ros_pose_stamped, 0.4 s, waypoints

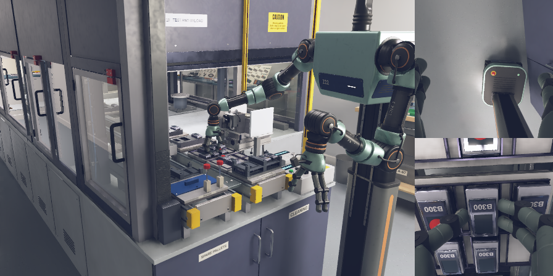R 369 -618 183, 1 0 -100, 96 27 1, 31, tips 0 -25 145, 12 23 146, -12 23 146. L 428 230 310, 13 1 -99, 2 -100 0, 126, tips 0 75 145, 12 -74 147, -12 -74 147. Base. Camera 1092 1034 798, -37 -88 -29, -92 39 0
right_pose: {position: {x: 0.3690, y: -0.6179, z: 0.1829}, orientation: {x: 0.604, y: 0.797, z: 0.002, w: 0.004}}
right_gripper: {position: 0.0315}
right_thumb: {thumb_x: 0.0000, thumb_y: -0.0253, thumb_z: 0.1449}
right_index: {index_x: 0.0115, index_y: 0.0233, index_z: 0.1460}
right_middle: {middle_x: -0.0115, middle_y: 0.0233, middle_z: 0.1461}
left_pose: {position: {x: 0.4277, y: 0.2301, z: 0.3100}, orientation: {x: -0.998, y: -0.008, z: -0.065, w: 0.002}}
left_gripper: {position: 0.1261}
left_thumb: {thumb_x: 0.0000, thumb_y: 0.0751, thumb_z: 0.1454}
left_index: {index_x: 0.0115, index_y: -0.0741, index_z: 0.1465}
left_middle: {middle_x: -0.0115, middle_y: -0.0741, middle_z: 0.1465}
base: {forward: 0.0000, left: 0.0000, turn_left: 0.000}

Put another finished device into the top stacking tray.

right_pose: {position: {x: 0.3709, y: -0.5994, z: 0.2133}, orientation: {x: 0.604, y: 0.797, z: 0.000, w: 0.002}}
right_gripper: {position: 0.0158}
right_thumb: {thumb_x: 0.0000, thumb_y: -0.0096, thumb_z: 0.1401}
right_index: {index_x: 0.0115, index_y: 0.0113, index_z: 0.1430}
right_middle: {middle_x: -0.0115, middle_y: 0.0112, middle_z: 0.1431}
left_pose: {position: {x: 0.4280, y: 0.2296, z: 0.3098}, orientation: {x: -0.998, y: -0.008, z: -0.065, w: 0.002}}
base: {forward: -0.0001, left: 0.0000, turn_left: 0.000}
